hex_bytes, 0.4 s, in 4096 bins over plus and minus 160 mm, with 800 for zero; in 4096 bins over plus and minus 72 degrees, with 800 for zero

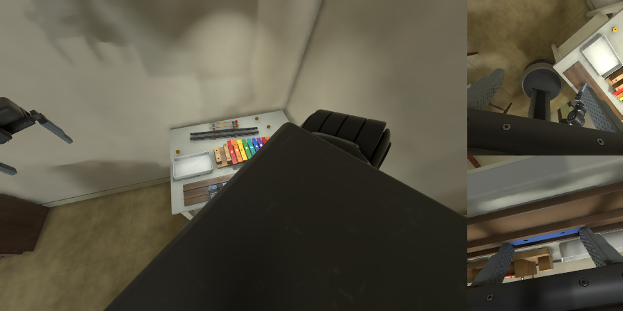R -75 795 315, -18 70 69, -97 0 -25, 92. L -473 315 209, 0 100 0, 66 0 75, 110. Base. Head -49 57. Camera 818, 0 84 54, 100 0 0

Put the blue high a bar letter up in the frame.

7C17FD7C7800800800341800800800800800800000800800800800800
